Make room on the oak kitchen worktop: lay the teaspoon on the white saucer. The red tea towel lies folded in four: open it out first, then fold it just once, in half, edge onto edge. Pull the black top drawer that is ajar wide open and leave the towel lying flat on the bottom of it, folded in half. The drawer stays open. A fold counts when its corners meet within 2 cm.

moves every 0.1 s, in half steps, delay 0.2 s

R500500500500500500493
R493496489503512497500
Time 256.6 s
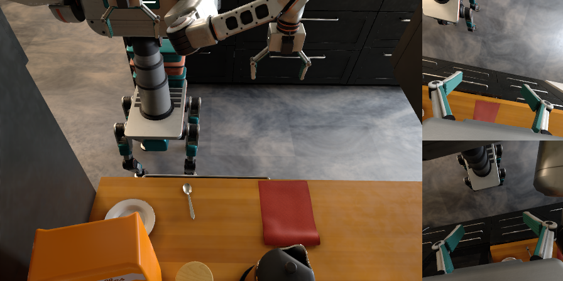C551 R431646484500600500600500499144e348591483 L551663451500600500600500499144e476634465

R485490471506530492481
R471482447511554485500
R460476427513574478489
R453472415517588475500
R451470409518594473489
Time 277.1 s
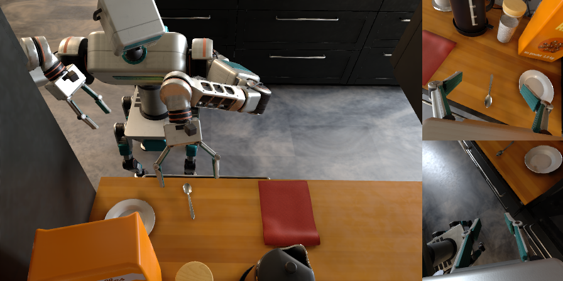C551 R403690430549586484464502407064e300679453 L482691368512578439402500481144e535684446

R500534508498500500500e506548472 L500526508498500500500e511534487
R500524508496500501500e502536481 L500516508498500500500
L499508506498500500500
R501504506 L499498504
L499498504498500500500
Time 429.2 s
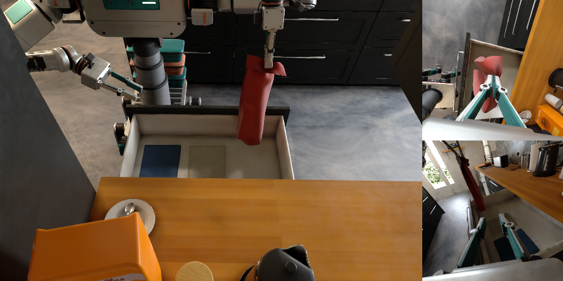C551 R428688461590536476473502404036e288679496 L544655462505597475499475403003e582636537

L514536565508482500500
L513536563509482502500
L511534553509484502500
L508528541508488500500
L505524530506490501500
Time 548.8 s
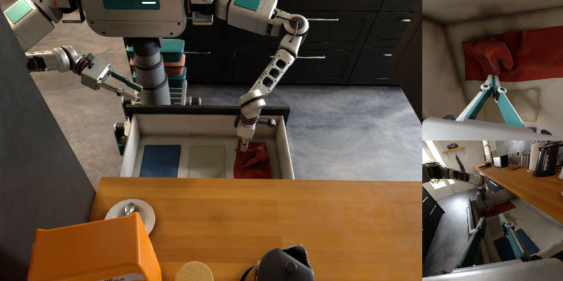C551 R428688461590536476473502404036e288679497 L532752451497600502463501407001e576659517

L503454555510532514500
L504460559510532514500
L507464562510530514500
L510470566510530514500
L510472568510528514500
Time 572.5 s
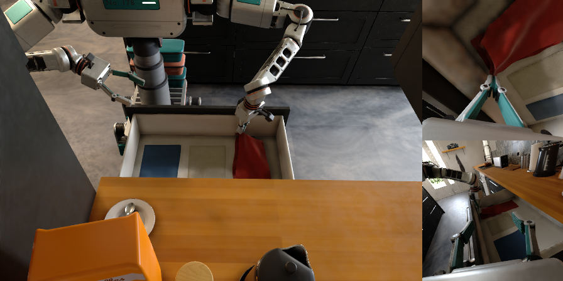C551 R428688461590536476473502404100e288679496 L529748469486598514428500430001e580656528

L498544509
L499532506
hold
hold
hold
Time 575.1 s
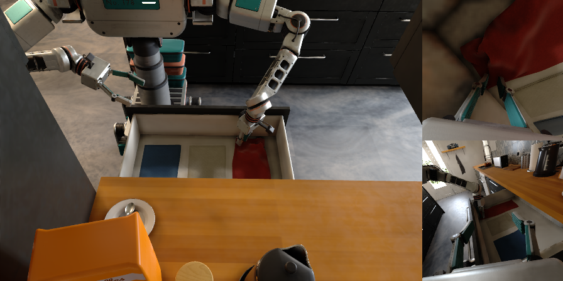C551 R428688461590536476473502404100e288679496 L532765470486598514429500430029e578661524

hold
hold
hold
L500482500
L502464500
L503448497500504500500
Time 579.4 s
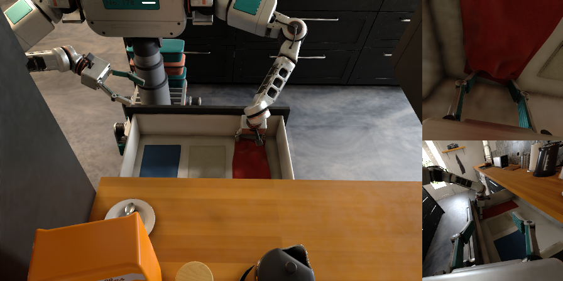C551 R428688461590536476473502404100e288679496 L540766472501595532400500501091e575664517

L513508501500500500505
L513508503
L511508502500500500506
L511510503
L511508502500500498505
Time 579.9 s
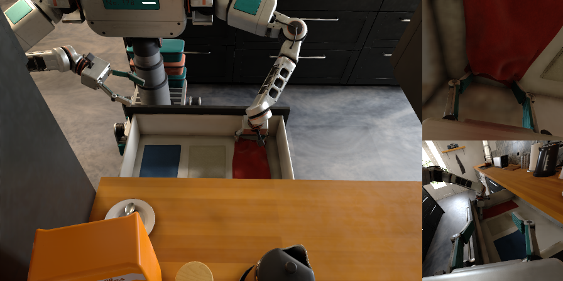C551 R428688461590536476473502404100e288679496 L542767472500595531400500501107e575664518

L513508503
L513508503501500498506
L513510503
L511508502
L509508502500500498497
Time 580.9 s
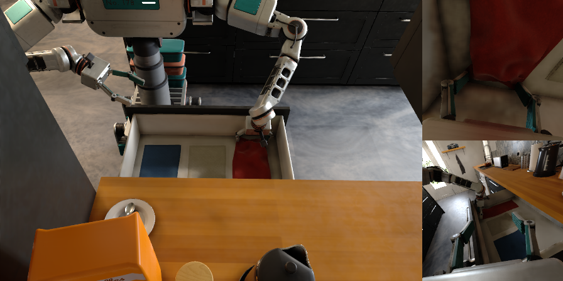C551 R428688461590536476473502404100e288679496 L544768473500595531400500501120e575664519

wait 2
L503484503
L503462503
L502442501
L500430498500500500489
L496428493498500499500
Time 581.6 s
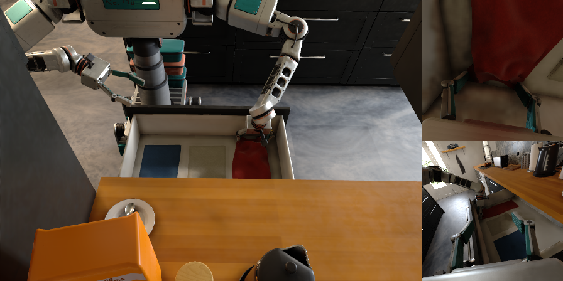C551 R428688461590536476473502404100e288679496 L545766473501595531400500501120e576663520

L494438491496500501500
L494458491
L497478497498500500500
L500492498
hold
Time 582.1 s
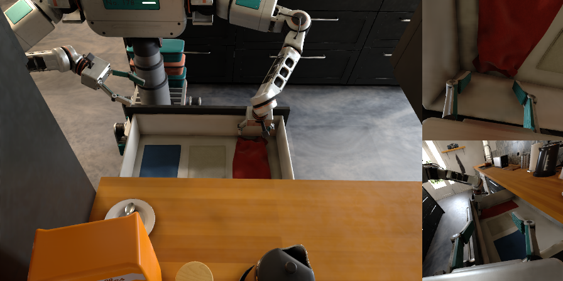C551 R428688461590536476473502404100e288679496 L544753472501596529400500501109e578658523

hold
hold
L498494484495480497500
L493488465492460494500
L490480443487436489500
L487476431484422485500
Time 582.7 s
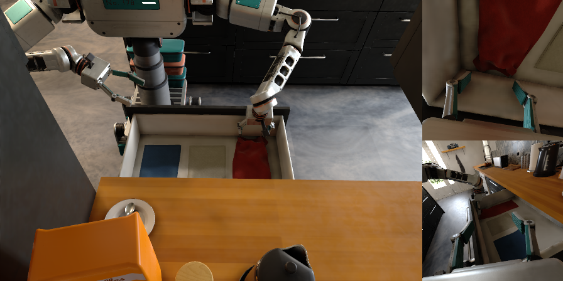C551 R428688461590536476473502404100e288679496 L544753472501596529400501500109e578658523

L487474423482414484500
L488476418480410484500
L491480412480410484500
L491488403482410486500
L495500386484412485500
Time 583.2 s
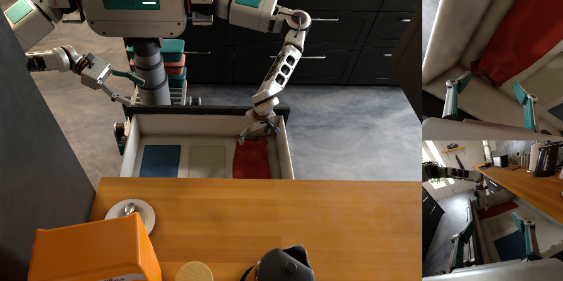C551 R428688461590536476473502404100e288679496 L542748459498598518412507453109e577657520

L497512369484412485500e458506422
L501524358484414485500
L502530354484416485500
L503536359485420487500
L502546374487428487500
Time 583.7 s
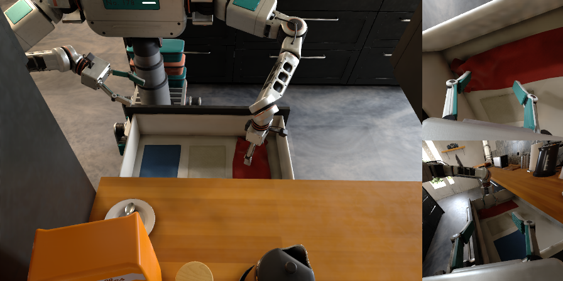C551 R428688461590536475473502404100e288679496 L541749434501600506460506408109e568659504

L503562409489448490500
L503574444
L502572475
L502562491
L501550498
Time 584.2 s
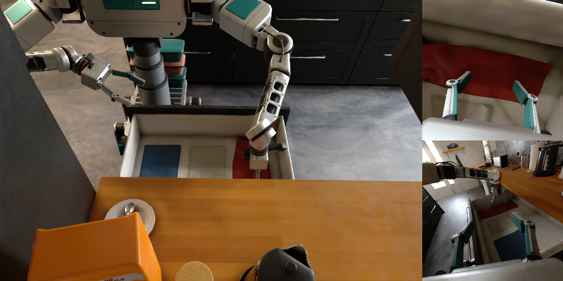C551 R428688461590536475473502404100e288679496 L541759414506600501498501400109e555666491

L500542500
L500530500
L500518500
L501508494500500500500
L503508485
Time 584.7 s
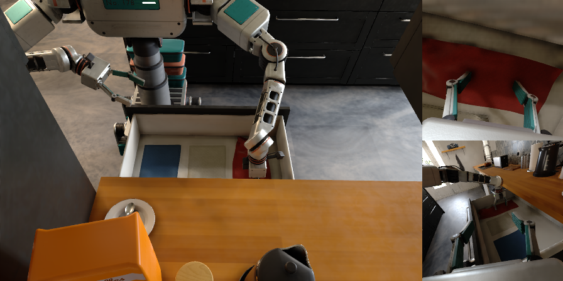C551 R428688461590536476473502404100e288679496 L541768413506600500499500400110e553670490

L503508477
L504508472
L506508472
L505508470
L505508470
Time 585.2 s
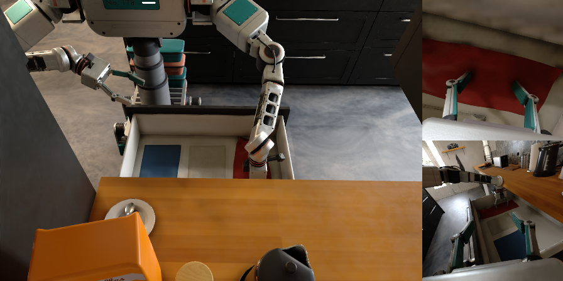C551 R428688461590536476473502404100e288679496 L541768410506600501499501400109e549671487

L506508472
L503508479
hold
hold
L501508498
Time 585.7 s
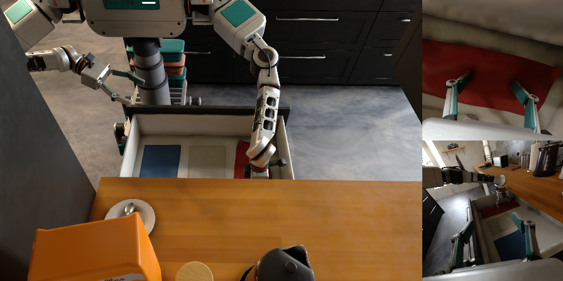C551 R428688461590536476473502404100e288679496 L542768405506600501499501400109e544673483

hold
hold
L500482502e516482506
L501458506e532466513
L498434519
L495422538
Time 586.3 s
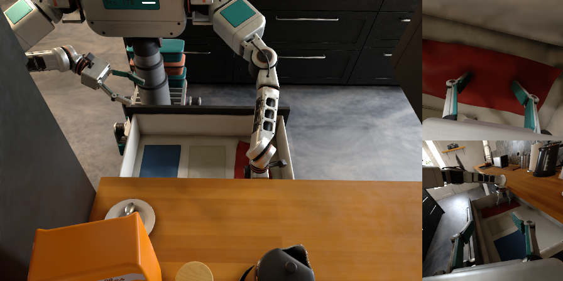C551 R428688461590536476473502404100e288679496 L542768405506600501499501400109e544672483

L488422569
L482428597
L478434621
L474440632
L472452639502494500500
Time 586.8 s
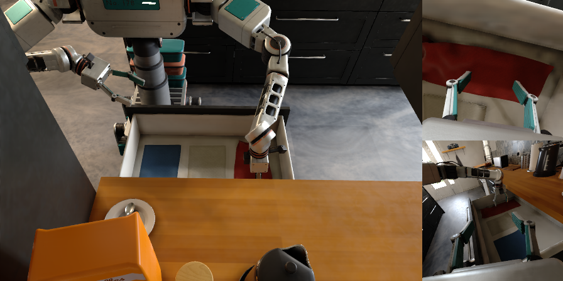C551 R428688461590536476473502404100e288679496 L540753415507600499499499400109e561661495

L468466641504486499500
L465482644503480497500
L464490640503476497500e540478571
L468496625503476495500
L474500605503480497500
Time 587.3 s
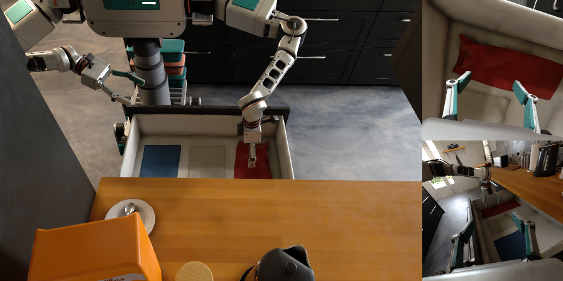C551 R428688461590536476473502404100e288679496 L535745442508600499505498400109e574656512

L482502570
hold
hold
L499500504
L500500502502498500500
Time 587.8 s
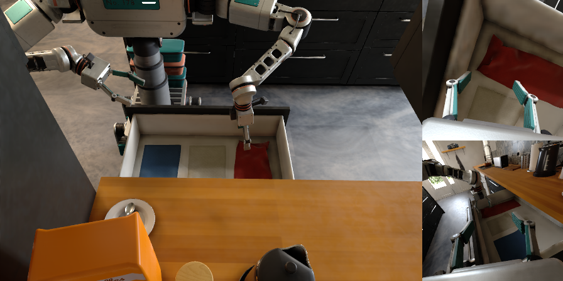C551 R428688461590536476473502404100e288679496 L531745458510600500516499401109e577654519

hold
L500500500
hold
L500500500500504500490
L500502498500520502500
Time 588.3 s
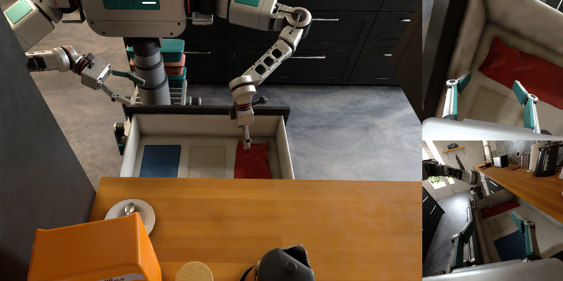C551 R428688461590536476473502404100e288679496 L531745458510599501516500401109e577654518

L501504496502538501474
L502506493503560503500
L502508491503574503482
L503508489503584503500
L502508489503588505481
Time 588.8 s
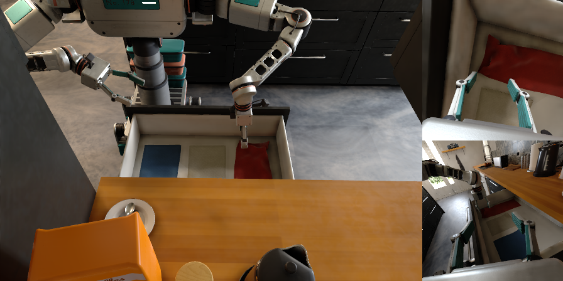C551 R428688461590536476473502404100e288679496 L531746458509600500491501400070e577655519

L502508489503590505500
L502508491503590505481
L502508491503590503500
L502512493503590503487
L504518491503592503500
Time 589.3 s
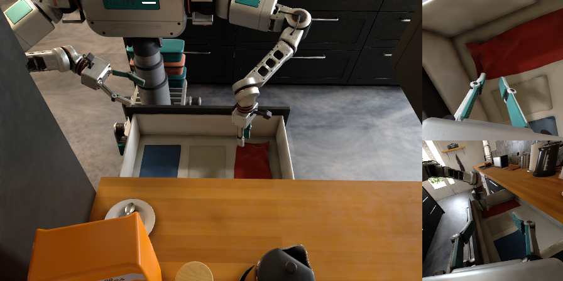C551 R428688461590536476473502404100e288679496 L531747456506600499441502419035e577656520

L506528490505592505493e496508493
L506542490505590503500e496510491
L508550492505588503496e492512485
L506550492503578503500
L507544496502562501500
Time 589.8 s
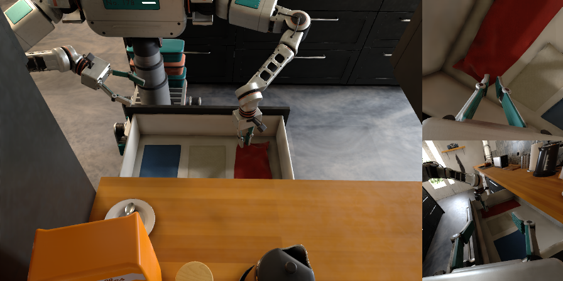C551 R428688461590536476473502404100e288679496 L532753454502600500404502473014e576658519

L506540499500542502500
L502538500
L500536500
L500536500
L500536500
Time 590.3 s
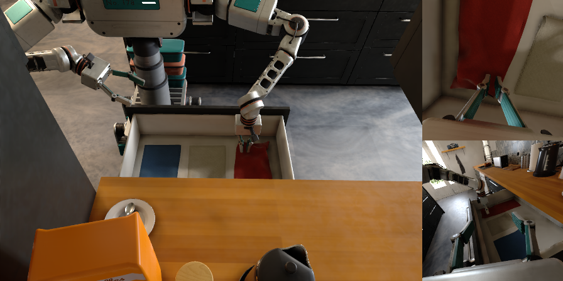C551 R428688461590536476473502404100e288679496 L533760453501600500400501501014e576660517

L500534500
L500526500
hold
hold
hold
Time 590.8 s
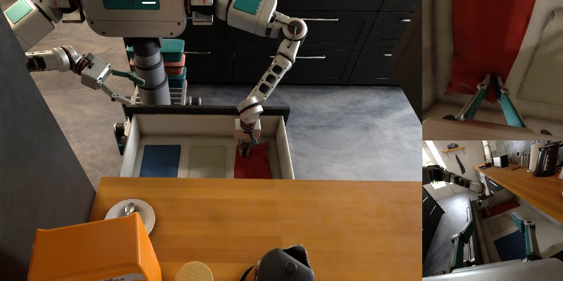C551 R428688461590536476473501404100e288679496 L533766453501600500400501502013e574663516

L504508501501500498510
L510506500501500496520
L515506501
L515506501500500498510
L519506502
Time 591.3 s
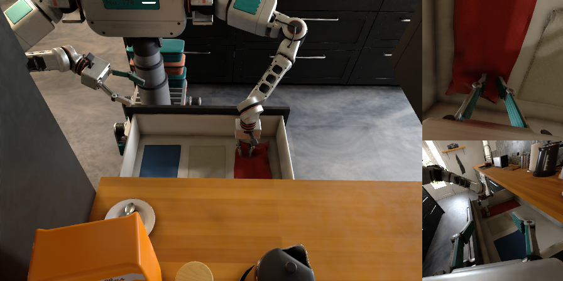C551 R428688461590536476473502404100e288679496 L534766453502600500400502502032e574663516

L517506502500500500510
L519506502
L516506500500498500509
L519506502500498500500
L519506502500500500509
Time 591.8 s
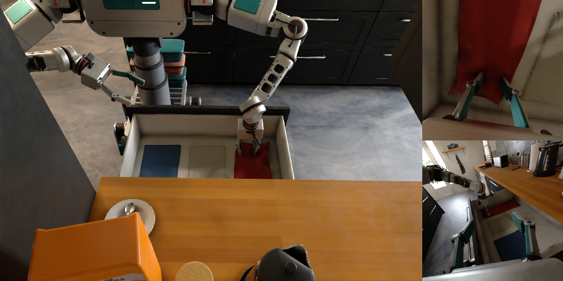C551 R428688461590536476473502404100e288679496 L537766453502600500400502502056e575663517

L519508502
L517506502502500501509
L519508502
L516508500500500500509
L519508502
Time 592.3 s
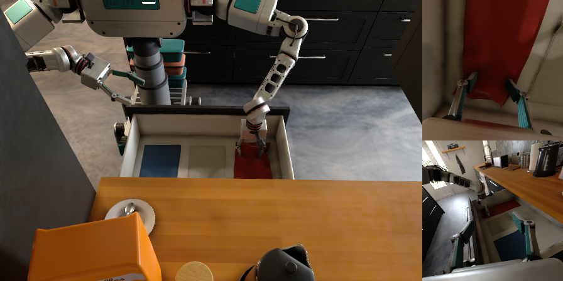C551 R428688461590536476473502404100e288679496 L540766453501600500400501502080e576662518

L519508502500500500510
L519508502
L516508500500500500510
L517510502
L516508500500500498510
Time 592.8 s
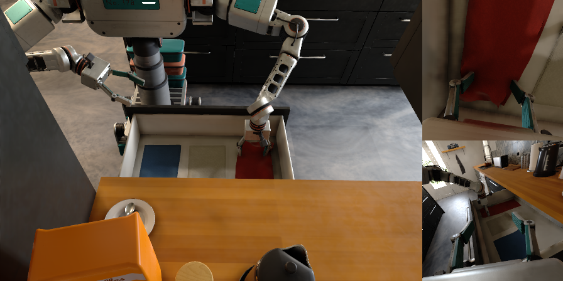C551 R428688461590536476473502404100e288679496 L543767453500600500400500502104e576662520

L518510500
L516508498
L512506499
hold
hold
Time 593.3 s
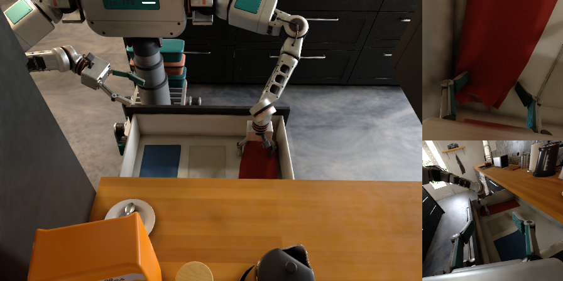C551 R428688461590536476473502404100e288679496 L546769453501600500400501502121e576662520

hold
L504504501500498500497
L504504501500498500496
L502504501500500500508
L502506501
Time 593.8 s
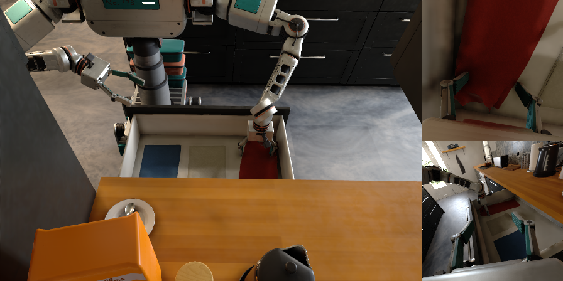C551 R428688461590536476473502404100e288679496 L546768453501600500400501501119e576662520

hold
hold
L500506502502500500500
hold
hold
hold
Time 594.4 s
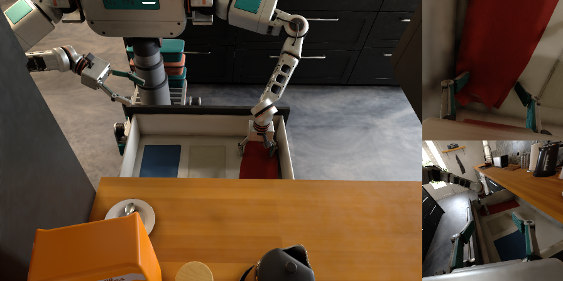C551 R428688461590536476473502404100e288679496 L546769453501600500400501501119e576662520

L500488502
L500468502
L500450502
L499436502
L495436512506500501500
L490438525515500501500
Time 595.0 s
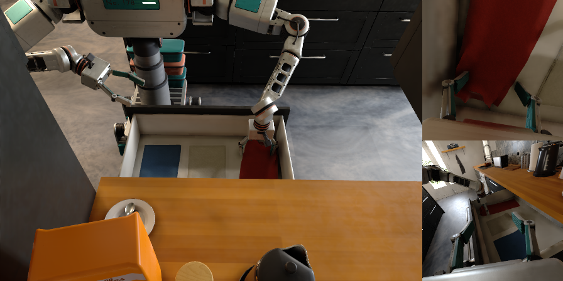C551 R428688461590536476473502404100e288679496 L547765453501600500400501501119e577661521

L484440543525500500500
L477444559533500500500
L476448563535500502500
L478456561533500502500
L486470543525500502500
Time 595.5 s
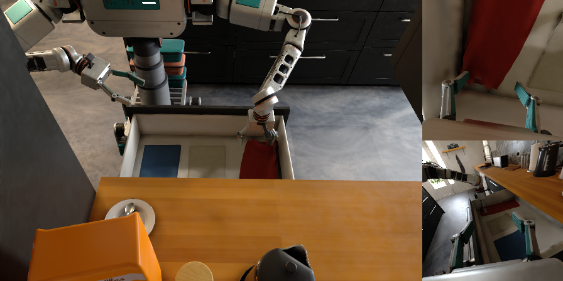C551 R428688461590536476473502404100e288679496 L545753458501600509400501501119e578657523

hold
hold
L499500502504500499500
hold
hold
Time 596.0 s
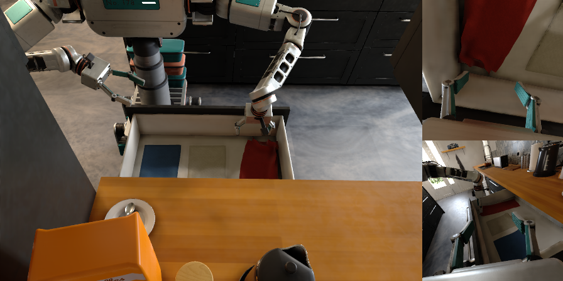C551 R428688461590536476473502404100e288679496 L542747466500597524400500501119e578656522

hold
L498500492495482497495
L498498484490464492486e503490503
L496498474485442489500
L496498468480428486479
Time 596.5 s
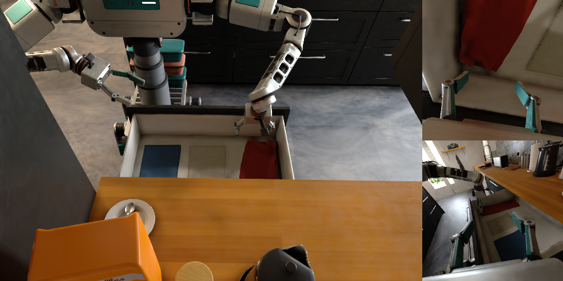C551 R428688461590536476473502404100e288679496 L542747466500597524400500500119e578656521

L495498464478420485500
L495500464475416483494
L495506464475416483500
L498516466475414483500
L500536467477414483500
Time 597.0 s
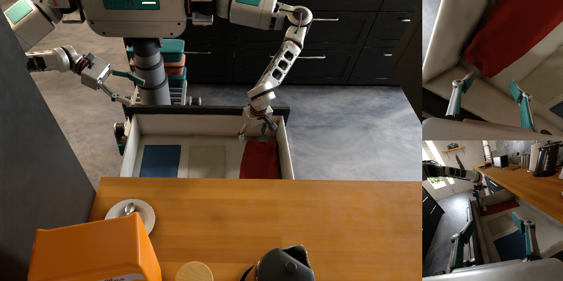C551 R428688461590536476473502404100e288679496 L541747460501599511413507451091e578655523

L503552470477416483500
L504562472478420485500
L503562479480430486500
L503554485483448490500e489514478
L502544491490468492500
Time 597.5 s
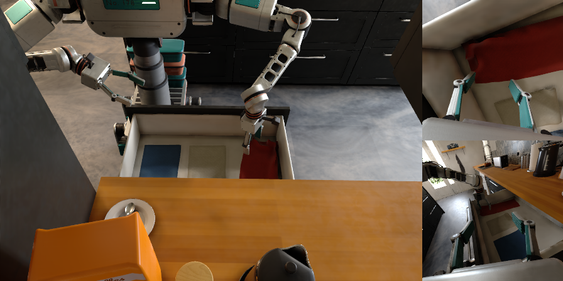C551 R428688461590536476473502404100e288679496 L541755454510600499454504411091e577658519

L501538496
L500536498498494499500
L500536500
L502534500
L500524500
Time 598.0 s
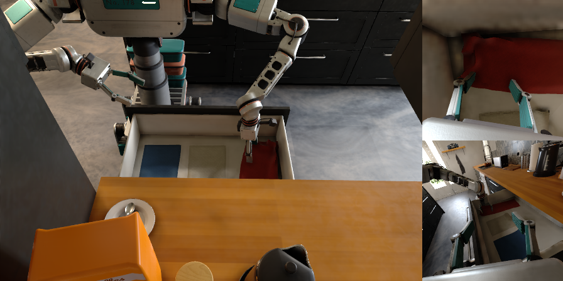C551 R428688461590536476473502404100e288679497 L541763452514599496471500404091e575660516

L498514500
L490510502500494500500
L482510502500490500500
L472510505500486500500
L466510506500484500500
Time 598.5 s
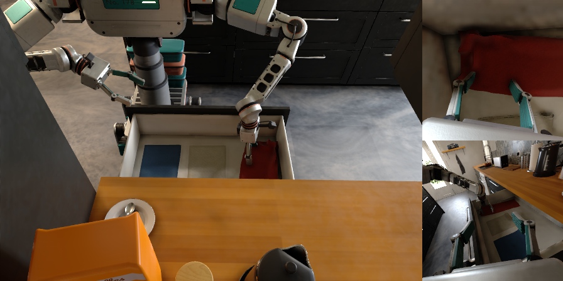C551 R428688461590536476473501404100e288679497 L541766452515599496472500404091e574661515

L465510507500482500500
L465510507500482502500
L465510507500482502500
L467510508500484502500
L475510506500488500500
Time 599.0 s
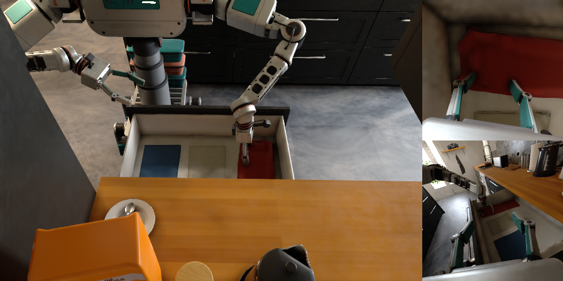C551 R428688461590536476473502404100e288679497 L535766453515599497483500402091e572662512

hold
hold
hold
hold
L499510502500500502500
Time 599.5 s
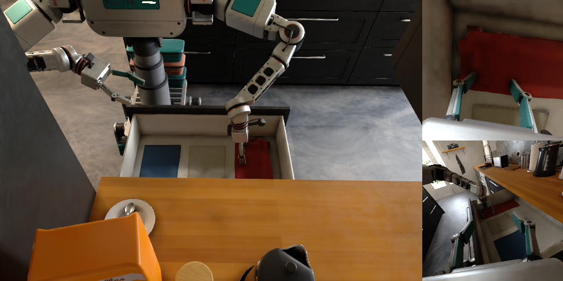C551 R428688461590536476473502404100e288679497 L532766453516599498489500401091e571663510

L499506502
L499490502
L499470502
L499448504
L501434506500504500500
L502442510505520503500
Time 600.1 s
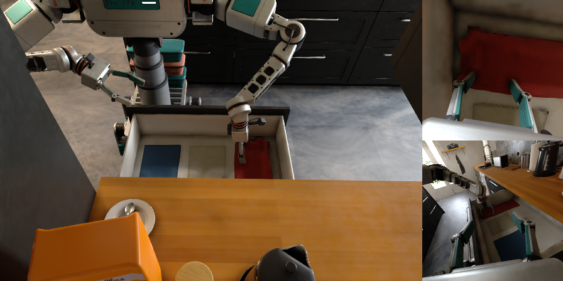C551 R428688461590536476473502404100e288679497 L532764453515599498489500401091e572663511

L503456514510540508500
L504468517515560513500
L506472525518574514487
L507474527518580516500
L507474529519584518484
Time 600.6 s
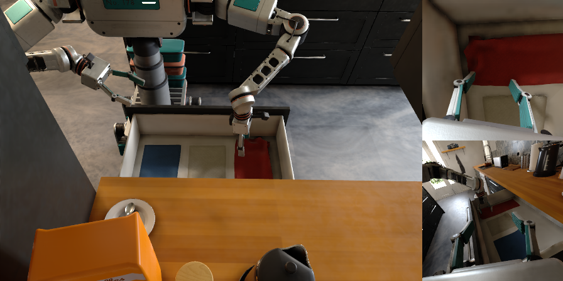C551 R428688461590536476473502404100e288679497 L532755456511599500469504405091e575658515

L507476529521586518500
L508476531521586518495
L508476531521586518500
L508476533521586518496e503488503
L508474531519586518500
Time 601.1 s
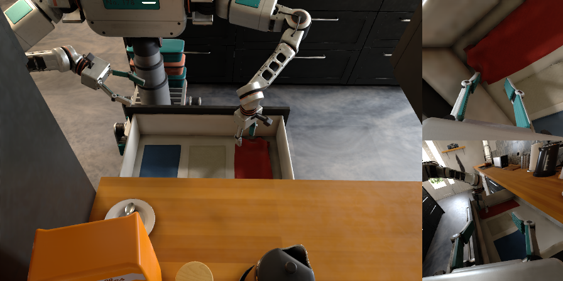C551 R428688461590536476473502404100e288679497 L533750461502600510422508438067e577657520

L509474529519584518497
L509478527518574514500
L505482521515560513500
L504490516510540508500
L502494508
